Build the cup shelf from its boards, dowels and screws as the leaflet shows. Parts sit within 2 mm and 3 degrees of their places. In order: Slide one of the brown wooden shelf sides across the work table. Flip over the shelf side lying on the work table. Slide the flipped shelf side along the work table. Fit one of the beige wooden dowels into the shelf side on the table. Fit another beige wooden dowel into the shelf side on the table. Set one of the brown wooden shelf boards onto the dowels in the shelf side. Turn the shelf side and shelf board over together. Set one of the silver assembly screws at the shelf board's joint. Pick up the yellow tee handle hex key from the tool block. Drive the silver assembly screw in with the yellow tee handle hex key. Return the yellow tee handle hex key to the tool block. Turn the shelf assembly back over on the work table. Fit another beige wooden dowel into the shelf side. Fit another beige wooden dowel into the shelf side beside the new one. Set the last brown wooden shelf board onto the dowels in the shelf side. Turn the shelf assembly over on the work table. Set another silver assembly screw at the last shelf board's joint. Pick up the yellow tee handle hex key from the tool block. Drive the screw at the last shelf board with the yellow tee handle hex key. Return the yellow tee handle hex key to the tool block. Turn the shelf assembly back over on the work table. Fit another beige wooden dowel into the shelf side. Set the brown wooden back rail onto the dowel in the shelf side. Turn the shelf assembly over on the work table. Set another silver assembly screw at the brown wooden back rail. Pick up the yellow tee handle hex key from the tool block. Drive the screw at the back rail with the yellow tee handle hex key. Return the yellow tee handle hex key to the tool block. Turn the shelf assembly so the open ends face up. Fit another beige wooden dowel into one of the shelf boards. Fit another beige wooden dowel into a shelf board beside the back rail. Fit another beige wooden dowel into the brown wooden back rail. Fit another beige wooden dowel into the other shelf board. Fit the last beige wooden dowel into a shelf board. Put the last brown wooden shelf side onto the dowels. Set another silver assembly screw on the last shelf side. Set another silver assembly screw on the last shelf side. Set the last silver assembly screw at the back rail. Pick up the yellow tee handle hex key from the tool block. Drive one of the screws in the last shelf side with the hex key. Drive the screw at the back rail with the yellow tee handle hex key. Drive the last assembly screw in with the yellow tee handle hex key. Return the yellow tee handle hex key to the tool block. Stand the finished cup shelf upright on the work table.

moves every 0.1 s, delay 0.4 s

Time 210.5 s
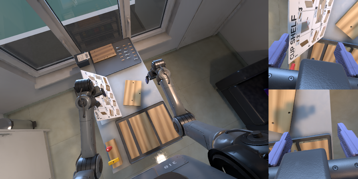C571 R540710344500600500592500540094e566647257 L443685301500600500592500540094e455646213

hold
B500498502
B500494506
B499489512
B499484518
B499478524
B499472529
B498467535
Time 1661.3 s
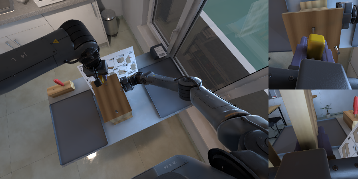C571 R462688318408500460460500592020e565628300 L460641318500600501599500514026e417549262

L500506500500521500500e503495500
L501507500500540500500
L500507500500549500500
L500507499501551500500e505489500
L500507499501540500500
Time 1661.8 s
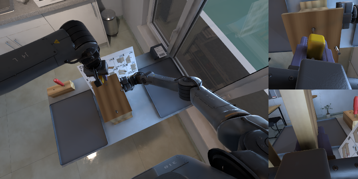C571 R462688318408500460460500592020e565628300 L460641318500600500599500512026e417549263

L500506499501528500500
L500506499501522501500
L501506499501521501500
L500506500501521500500
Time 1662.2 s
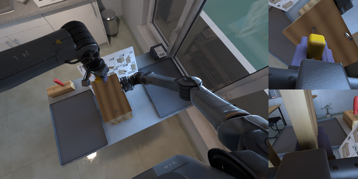C571 R462688318408500460460500592020e565627300 L460641318501600499588499452026e420544262

L500506500500520500500
L500506500501520500500
L500506499501521501500
L500506500501521500500e505495500
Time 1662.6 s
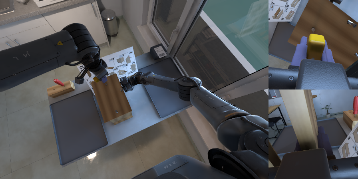C571 R462688318408500460460500592020e565628299 L460642318500600500568499427026e421542262

L500506500501521500500
L500506500501521500500
L501506500501521501500
L501506500501521501500
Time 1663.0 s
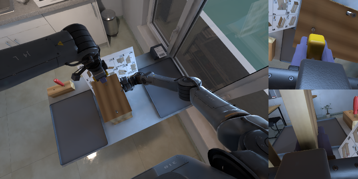C571 R460684313408500460460500592020e563623294 L458637313501600499548499412026e420536257

L500506500501521500500
L500506500501521500500
L501506500501521500500
L501506500501521500500
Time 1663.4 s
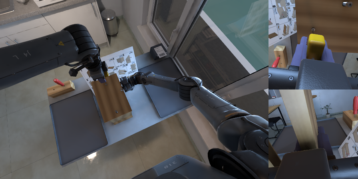C571 R462688318408500460460500592020e565628300 L460641318501600499524499403026e423538262

L501506500502523500500e505495500
L501506500502535500500e504496500
L501506500501548500500e501501501
L501506500501553500500e499503501
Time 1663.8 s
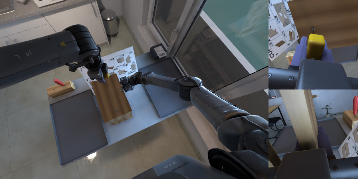C571 R462688318408500460460500592020e565628300 L460641318500600498499498400026e425537262

L501506500501553499500e498503500
L501506500501554499500e500501500
L501506500501552499500e499502501
L501506500501540499500
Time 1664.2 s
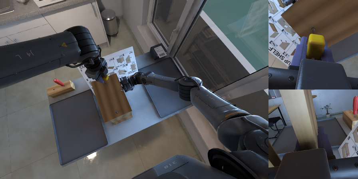C571 R462688318408500460460500592020e565628300 L460641318500600499454499411026e426535262

L501506500501528499500
L501506500501523500500
L502506500501521500500e498504501
L501506500501521499500e494508501
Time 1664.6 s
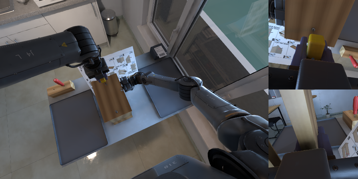C571 R462688318408500460460500592020e566628300 L460641318500600499406499465026e426535262

L501506500501523499500
L501506499501535499500e499502500
L501506499501548499500e500500500
L501506499501553499500e499502500
